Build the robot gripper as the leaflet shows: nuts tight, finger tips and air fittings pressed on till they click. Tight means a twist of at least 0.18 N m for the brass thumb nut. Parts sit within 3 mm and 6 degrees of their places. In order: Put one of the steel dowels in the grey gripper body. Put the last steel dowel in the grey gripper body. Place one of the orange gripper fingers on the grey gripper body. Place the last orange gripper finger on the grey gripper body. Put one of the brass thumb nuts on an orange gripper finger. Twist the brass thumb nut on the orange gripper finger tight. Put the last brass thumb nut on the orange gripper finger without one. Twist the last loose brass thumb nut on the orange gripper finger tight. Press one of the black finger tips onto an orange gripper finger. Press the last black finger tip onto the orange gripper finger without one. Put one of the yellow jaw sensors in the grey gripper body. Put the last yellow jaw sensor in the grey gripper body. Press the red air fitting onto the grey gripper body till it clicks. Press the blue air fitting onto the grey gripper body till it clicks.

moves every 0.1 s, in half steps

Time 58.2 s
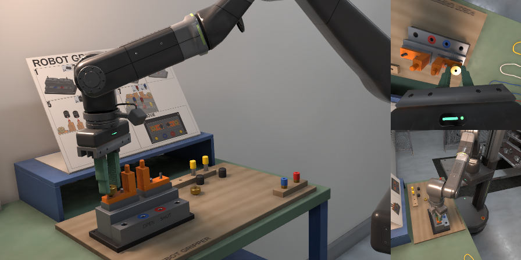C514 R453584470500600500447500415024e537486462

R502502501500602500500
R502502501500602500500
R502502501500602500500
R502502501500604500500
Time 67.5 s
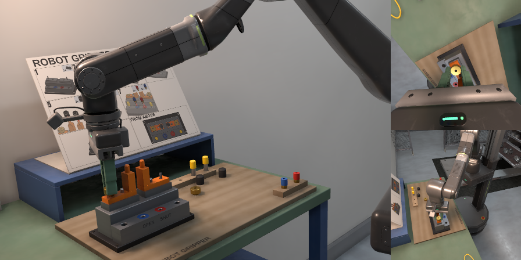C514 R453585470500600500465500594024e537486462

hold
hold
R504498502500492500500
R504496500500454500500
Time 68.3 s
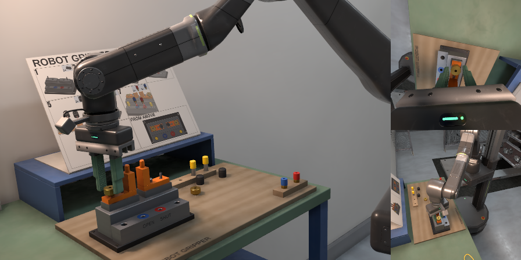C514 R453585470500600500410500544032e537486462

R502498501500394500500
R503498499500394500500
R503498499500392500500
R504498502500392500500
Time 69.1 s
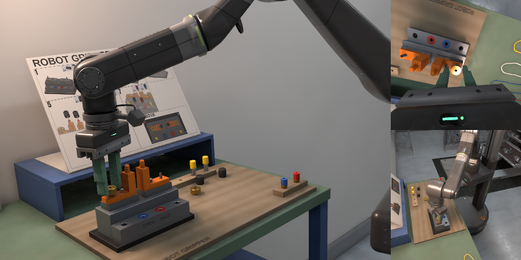C514 R453585470500600500463500407032e537486462

R503498499500392500500
R502498501499392502500
R504498502499394502500
R504496502500394500500
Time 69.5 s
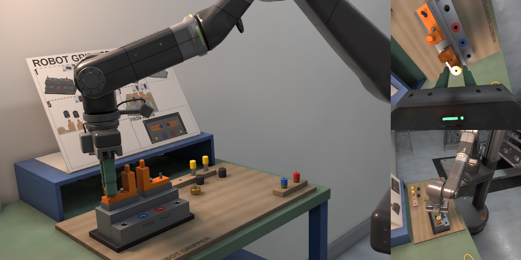C514 R453585470500600500543500410032e537486462

R503498499500394500500
R503498499500392500500
R504498502500392500500
R504498502500394500500
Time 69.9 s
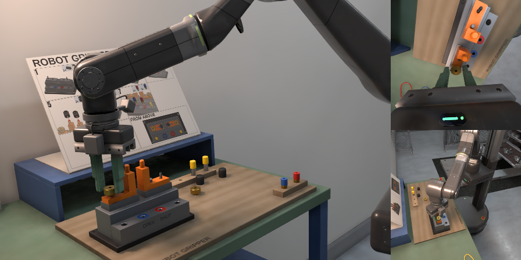C514 R453585470501600500595499470032e537486462

R502498501499394502500
R503498499499394502500
R504498502502394501500
R502498501502392501500
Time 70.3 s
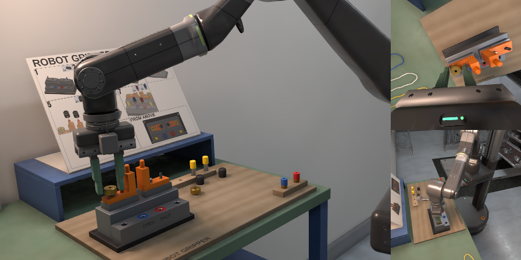C514 R453585470500600500587500549032e537486462

R503498499500392500500
R503498499500394500500
R504498502500402500500
R504496502500438500500
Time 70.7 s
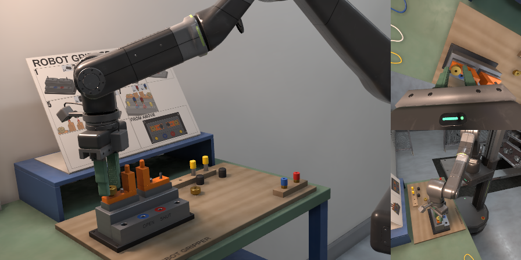C514 R453585470500600501525499597032e537486462

hold
hold
R502498501499500502468
hold
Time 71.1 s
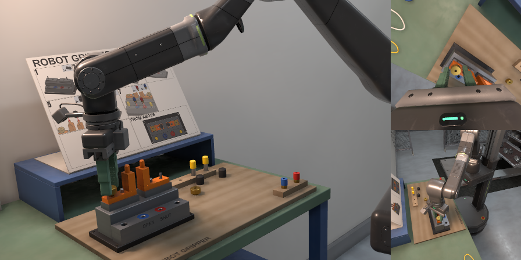C514 R453585470500600500516500599032e537486462

hold
hold
hold
hold
R504498502500508500500
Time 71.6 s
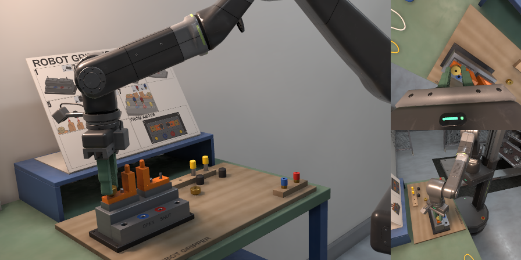C514 R453585470500600500517500599024e537485462

R504498502500546500500
R504498502500586500500
R504498502500604500500
R504498502500606500500
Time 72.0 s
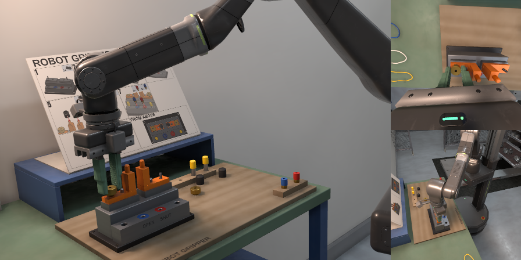C514 R453585470500600500573500569024e537485462

R502498501498606499500
R503498499498608499500
R502498501500608500500
R502498501500606500500
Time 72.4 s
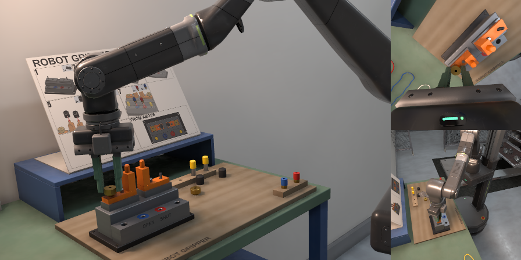C514 R453585470500600500600500494024e537486462

R502498501500606500500
R502498501500608500500
R502498501500608500500
R502498501500606500500
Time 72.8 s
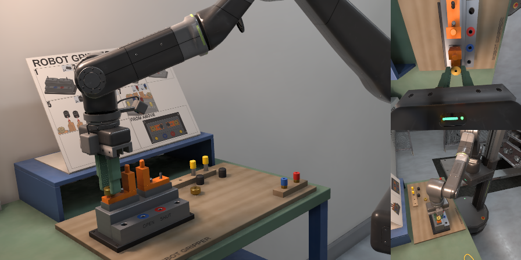C514 R453585470500600500563500422024e537486462

R502498501500606500500
R502498501500608500500
R502498501500608500500
R502498501500606500500
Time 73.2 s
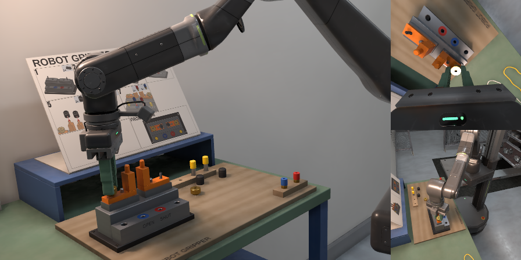C514 R453585470500600500486500401024e537486462

R502498501500606500500
R502498501500608500500
R502498501500608500500
R501498503500606500500
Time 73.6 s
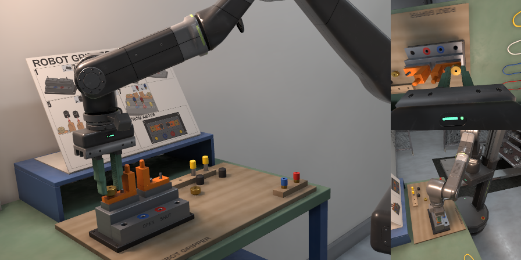C514 R453585470500600500418500443024e537486462

R501498503500606500500
R501498503500608500500
R501498503500608500500
R501498503500606500500
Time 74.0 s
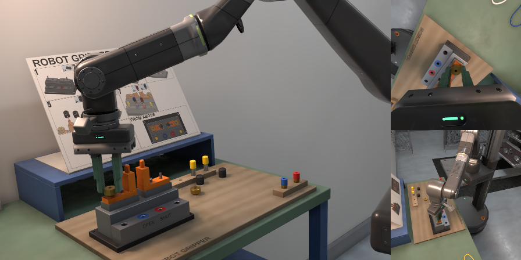C514 R453585470500600500402500521024e537486462

R504498502500606500500
R504498502500608500500
R504498502500608500500
R504498502500600500500
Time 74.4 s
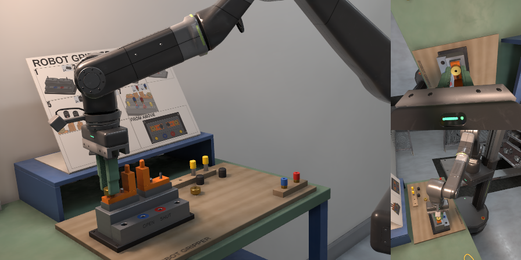C514 R453585470500600500449500586024e537486462

R504498502500560500500
R504498502501520498500
hold
R504498502500500500500
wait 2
R504498502500500500514
R504498502500500500508
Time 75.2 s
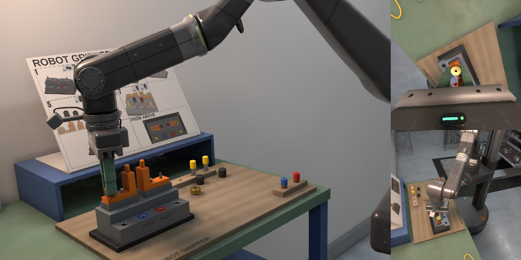C514 R453585470500600500465500594024e537486462

hold
hold
hold
hold
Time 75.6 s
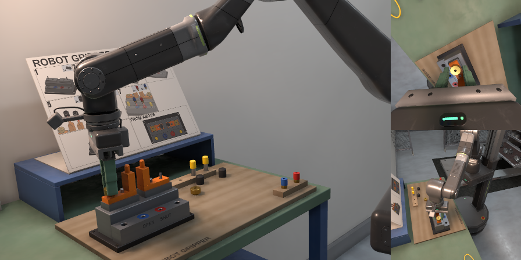C514 R453585470500600500465500594032e537486462

R503498499500492500500
R503498499500454500500
R502498501500414500500
R502498501500396500500
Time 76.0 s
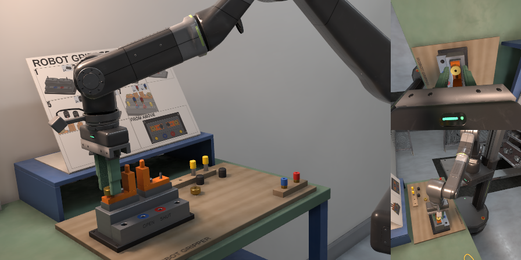C514 R453585470501600500428500569032e537486462

R502498501499392502500
R503498499499392502500
R504498500500394500500
R504498502500394500500
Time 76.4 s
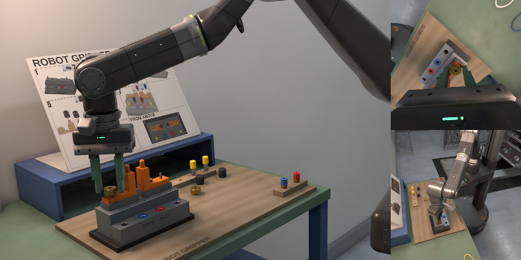C514 R453585470500600500400500494032e537486462

R502498501500394500500
R502498501500394500500
R503498499500392500500
R504498500500392500500
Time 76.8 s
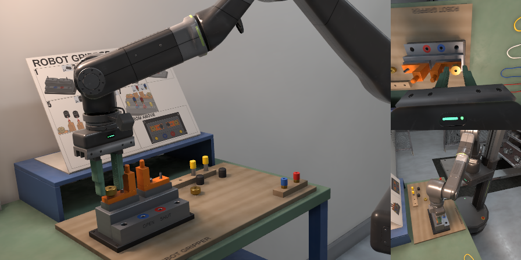C514 R453585470500600500437500423032e537486462

R504498502500394500500
R502498501500394500500
R502498501500392500500
R503498499500392500500
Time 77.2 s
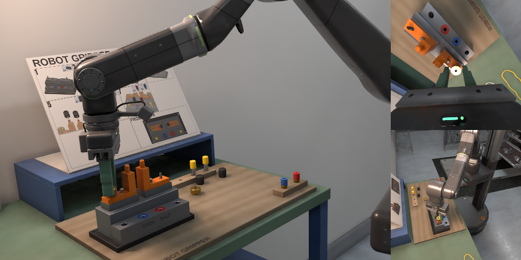C514 R453585470500600500514500401032e537486462

R504496500500394500500
R504498502500394500500
R502498501500394500500
R502498501500394500500
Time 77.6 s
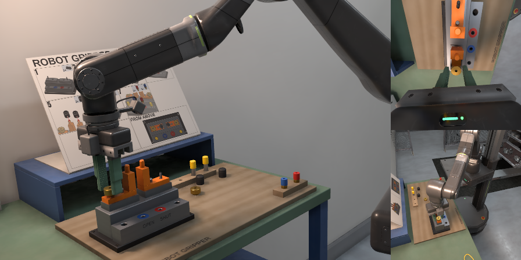C514 R453585470501600500582500442032e536486462

R503498499499392502500
R504498502499392502500
R504498502500394500500
R502498501500394500500
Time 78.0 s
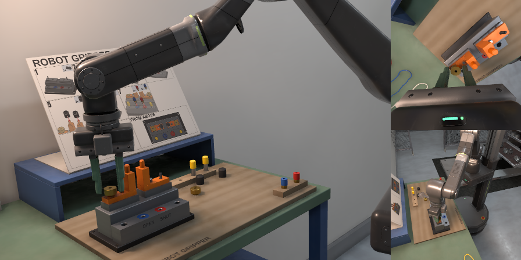C514 R453585470500600500598500521032e537486462

R503498499500392500500
R504496500500392500500
R503496499499394502500
R502498501499394502500
